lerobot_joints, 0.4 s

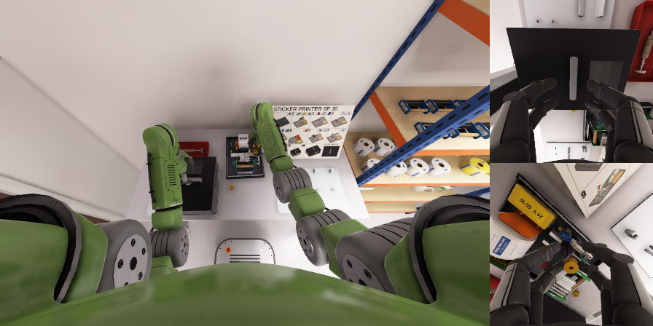R joints -14 21 33 45 137 123 -75, 589 -68 115, 0 0 -100, -68 -74 0, 32, tips 18 -24 147, 18 24 147, -18 17 148, -18 -19 149. L joints 10 -37 79 72 118 151 -72, 409 252 188, 0 0 -100, 100 0 0, 46, tips 18 31 147, 18 -31 147, -18 -31 146, -18 31 147. Torso joints 847. Base. Head 0 60. Camera 100 0 827, 50 0 -87, 0 -100 0
{"right_j1.pos": -14.4, "right_j2.pos": 21.0, "right_j3.pos": 32.5, "right_j4.pos": 45.3, "right_j5.pos": 137.5, "right_j6.pos": 122.7, "right_j7.pos": -75.4, "right_grip.pos": 25, "right_thumb_x.pos": 18.4, "right_thumb_y.pos": -23.8, "right_thumb_z.pos": 146.5, "right_index_x.pos": 18.4, "right_index_y.pos": 23.8, "right_index_z.pos": 146.6, "right_middle_x.pos": -18.4, "right_middle_y.pos": 17.0, "right_middle_z.pos": 148.0, "right_ring_x.pos": -18.4, "right_ring_y.pos": -18.6, "right_ring_z.pos": 148.9, "left_j1.pos": 9.5, "left_j2.pos": -37.4, "left_j3.pos": 79.1, "left_j4.pos": 72.3, "left_j5.pos": 117.7, "left_j6.pos": 150.6, "left_j7.pos": -71.6, "left_grip.pos": 36, "left_thumb_x.pos": 18.5, "left_thumb_y.pos": 31.0, "left_thumb_z.pos": 146.6, "left_index_x.pos": 18.4, "left_index_y.pos": -31.1, "left_index_z.pos": 146.6, "left_middle_x.pos": -18.4, "left_middle_y.pos": -31.3, "left_middle_z.pos": 146.4, "left_ring_x.pos": -18.4, "left_ring_y.pos": 31.2, "left_ring_z.pos": 146.6, "t1.pos": 847.5, "forward.pos": 0.0, "left.pos": 0.0, "turn_left.pos": 0.0, "pan.pos": 0.1, "tilt.pos": 60.0}

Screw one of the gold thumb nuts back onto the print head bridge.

{"right_j1.pos": -14.1, "right_j2.pos": 20.1, "right_j3.pos": 31.6, "right_j4.pos": 48.2, "right_j5.pos": 136.4, "right_j6.pos": 124.6, "right_j7.pos": -58.7, "right_grip.pos": 25, "right_thumb_x.pos": 18.4, "right_thumb_y.pos": -23.7, "right_thumb_z.pos": 146.6, "right_index_x.pos": 18.4, "right_index_y.pos": 23.7, "right_index_z.pos": 146.6, "right_middle_x.pos": -18.4, "right_middle_y.pos": 4.4, "right_middle_z.pos": 143.2, "right_ring_x.pos": -18.4, "right_ring_y.pos": -8.4, "right_ring_z.pos": 146.0, "left_j1.pos": 9.5, "left_j2.pos": -37.4, "left_j3.pos": 79.1, "left_j4.pos": 72.3, "left_j5.pos": 117.7, "left_j6.pos": 150.6, "left_j7.pos": -71.6, "left_grip.pos": 37, "left_thumb_x.pos": 18.5, "left_thumb_y.pos": 30.3, "left_thumb_z.pos": 146.5, "left_index_x.pos": 18.4, "left_index_y.pos": -30.6, "left_index_z.pos": 146.0, "left_middle_x.pos": -18.4, "left_middle_y.pos": -31.6, "left_middle_z.pos": 146.4, "left_ring_x.pos": -18.4, "left_ring_y.pos": 31.6, "left_ring_z.pos": 146.5, "t1.pos": 847.5, "forward.pos": -0.1, "left.pos": 0.1, "turn_left.pos": 0.0, "pan.pos": 0.1, "tilt.pos": 60.0}
